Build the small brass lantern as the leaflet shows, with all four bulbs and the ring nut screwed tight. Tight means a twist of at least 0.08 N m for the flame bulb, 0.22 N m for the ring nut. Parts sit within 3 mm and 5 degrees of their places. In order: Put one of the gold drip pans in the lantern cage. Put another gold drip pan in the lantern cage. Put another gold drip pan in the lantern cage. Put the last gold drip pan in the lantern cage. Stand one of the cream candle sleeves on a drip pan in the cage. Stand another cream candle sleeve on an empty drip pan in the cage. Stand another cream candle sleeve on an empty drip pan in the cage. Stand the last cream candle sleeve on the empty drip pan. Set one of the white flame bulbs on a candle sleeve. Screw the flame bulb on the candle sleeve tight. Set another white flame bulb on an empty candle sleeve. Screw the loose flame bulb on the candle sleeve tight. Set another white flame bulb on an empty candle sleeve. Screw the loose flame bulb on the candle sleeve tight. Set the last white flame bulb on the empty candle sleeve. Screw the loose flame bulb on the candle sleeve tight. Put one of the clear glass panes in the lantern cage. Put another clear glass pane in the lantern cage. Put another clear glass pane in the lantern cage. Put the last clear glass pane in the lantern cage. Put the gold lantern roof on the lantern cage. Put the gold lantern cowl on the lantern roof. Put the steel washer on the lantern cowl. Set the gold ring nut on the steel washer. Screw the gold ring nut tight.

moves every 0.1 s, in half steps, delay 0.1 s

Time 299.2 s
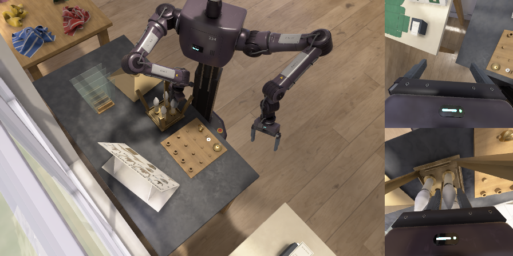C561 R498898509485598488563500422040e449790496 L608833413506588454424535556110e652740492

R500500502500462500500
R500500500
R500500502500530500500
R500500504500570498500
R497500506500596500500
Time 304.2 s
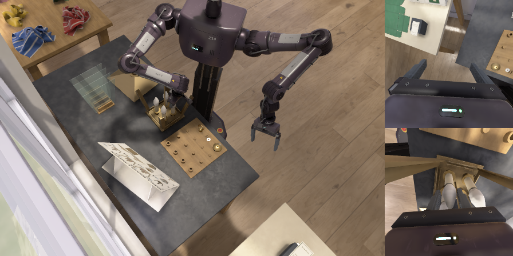C561 R498898509482598507464500407040e446796499 L608833413506588454424535556110e652740492

R498498502500436500488
R498500504500462500500
hold
R500498504500530500500
R500498504500572500500
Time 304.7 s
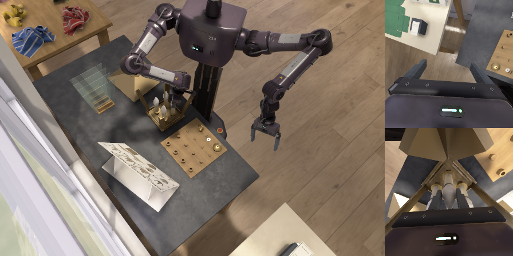C561 R498898509481598503487500401032e448795497 L608833413507588454424535556110e652740492

R499498506500598500500
R499500508500606500500
R499500506500590500493e472508523
R499500506500566500506
R501500506500542500504
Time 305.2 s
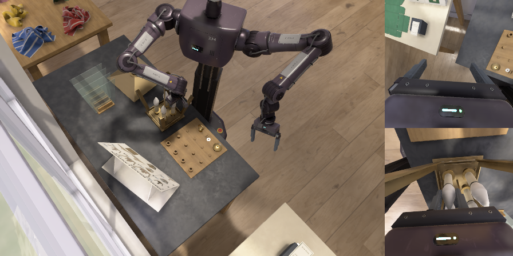C561 R498898509489598516418500443032e441798504 L608833413507588454424535556110e652740493

R502500504500522500500
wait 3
R502500504
hold
hold
R502500504500502500515
hold
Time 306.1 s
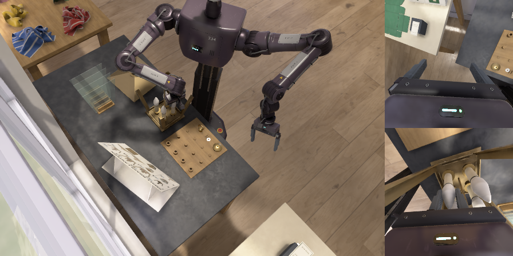C561 R498898509490598517413500451031e440798505 L608833413507588454424535556110e652740493

hold
hold
hold
hold
R498488502e498486496
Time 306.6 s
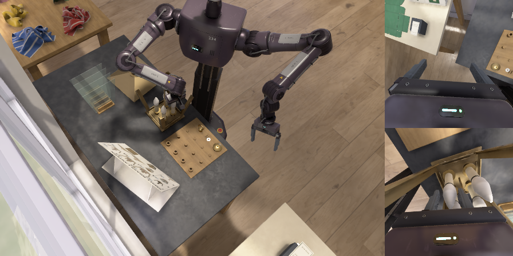C561 R499898510490598517412500452046e440798505 L608833413506588454424535556110e652740492

R498468502e499464488
R498452500e502442480
R498442498e502432480
R492438483500508498487e486436499
R478440458501522494500e466442523
